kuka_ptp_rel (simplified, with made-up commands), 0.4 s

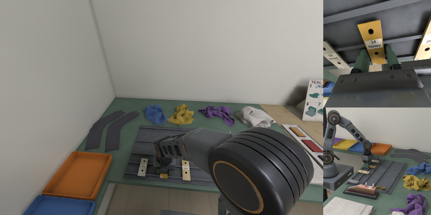R joints -37 10 131 0 39 35, 324 196 24, 0 0 -100, 2 -100 0, 44. Torso joints 405. Base. Camera 27 176 628, 80 9 -60, 11 -99 0

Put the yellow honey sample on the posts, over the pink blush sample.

PTP_REL {A1 -0.05, A2 0.05, A3 -0.01, A4 -0.03, A5 -0.04, A6 0.05}
GRIP(30.1)
